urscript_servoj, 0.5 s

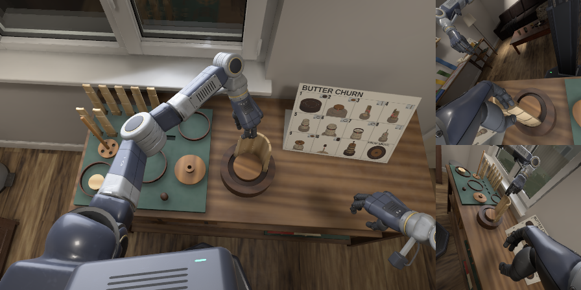R joints 91 97 -94 100 126 -61 -55, 404 -342 352, 0 0 -100, 57 82 0, 32, tips 15 23 124, 24 70 126, 6 70 125, -10 40 66, -22 38 59. L joints 9 74 -60 36 94 -100 -96, 555 53 279, -2 0 -100, 55 84 -1, 17, tips 14 -30 125, 23 -62 126, 6 -63 125, -10 -42 56, -22 -41 51. Torso joints 731. Base. Camera 123 -34 1195, 36 14 -92, 38 -93 0
servoj([1.5831, 1.6882, -1.6347, 1.7479, 2.1915, -1.0688, -0.9581]) # right
rq_move(171) # right
set_thumb([0.015, 0.023, 0.124]) # right
set_index([0.024, 0.070, 0.126]) # right
set_middle([0.006, 0.070, 0.125]) # right
set_ring([-0.010, 0.040, 0.066]) # right
set_little([-0.022, 0.038, 0.059]) # right
servoj([0.1522, 1.2877, -1.0531, 0.6305, 1.6410, -1.7421, -1.6797]) # left
rq_move(209) # left
set_thumb([0.014, -0.030, 0.125]) # left
set_index([0.023, -0.062, 0.126]) # left
set_middle([0.006, -0.063, 0.125]) # left
set_ring([-0.010, -0.042, 0.056]) # left
set_little([-0.022, -0.041, 0.051]) # left
set_torso([0.731])
set_base([0.000, 0.000, 0.0000])

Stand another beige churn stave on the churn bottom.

servoj([1.5835, 1.6870, -1.6351, 1.7462, 2.1916, -1.0697, -0.9603]) # right
set_index([0.023, 0.071, 0.126]) # right
set_middle([0.006, 0.069, 0.125]) # right
set_little([-0.021, 0.038, 0.060]) # right
servoj([0.5201, 1.1904, -1.0294, 0.9915, 1.5739, -1.5589, -1.2037]) # left
rq_move(170) # left
set_thumb([0.015, -0.023, 0.125]) # left
set_index([0.023, -0.070, 0.125]) # left
set_middle([0.006, -0.070, 0.125]) # left
set_ring([-0.010, -0.041, 0.064]) # left
set_little([-0.021, -0.039, 0.058]) # left
set_base([0.000, 0.000, -0.0003])
